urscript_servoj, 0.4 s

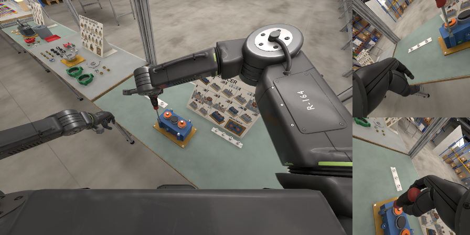R joints 103 2 -108 96 63 -74 99, 500 104 1146, -1 -1 -100, 100 4 -1, 29, tips 12 19 104, 20 61 105, 5 60 105, -9 36 47, -18 35 42. L joints 39 87 -66 127 42 -42 50, 421 324 1042, 0 0 -100, -99 17 0, 10, tips 13 -24 105, 13 -56 106, 5 -37 62, -9 -34 55, -18 -33 50. Torso joints 893. Base. Head 0 56. Camera 125 4 1551, 56 0 -83, 0 -100 0
servoj([1.7941, 0.0312, -1.8905, 1.6687, 1.1029, -1.2900, 1.7358]) # right
rq_move(164) # right
set_thumb([0.012, 0.019, 0.104]) # right
set_index([0.020, 0.061, 0.105]) # right
set_middle([0.005, 0.060, 0.105]) # right
set_ring([-0.009, 0.036, 0.047]) # right
set_little([-0.018, 0.035, 0.042]) # right
servoj([0.6827, 1.5121, -1.1496, 2.2145, 0.7275, -0.7381, 0.8748]) # left
rq_move(224) # left
set_thumb([0.013, -0.024, 0.105]) # left
set_index([0.013, -0.056, 0.106]) # left
set_middle([0.005, -0.037, 0.062]) # left
set_ring([-0.009, -0.034, 0.055]) # left
set_little([-0.018, -0.033, 0.050]) # left
set_torso([0.893])
set_base([0.000, 0.000, 0.0000])
set_head([0.0005, 0.9762])

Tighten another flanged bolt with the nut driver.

servoj([1.7522, 0.2416, -1.8789, 1.6612, 1.3953, -0.7189, 0.5581]) # right
rq_move(136) # right
set_thumb([0.012, 0.014, 0.104]) # right
set_index([0.020, 0.064, 0.105]) # right
set_middle([0.005, 0.064, 0.105]) # right
set_ring([-0.009, 0.035, 0.051]) # right
set_little([-0.018, 0.033, 0.047]) # right
servoj([0.6828, 1.5135, -1.1496, 2.2125, 0.7305, -0.7354, 0.8720]) # left
rq_move(225) # left
set_thumb([0.013, -0.023, 0.105]) # left
set_index([0.013, -0.055, 0.106]) # left
set_middle([0.005, -0.036, 0.062]) # left
set_base([0.000, 0.000, 0.0002])
set_head([-0.0022, 0.9756])
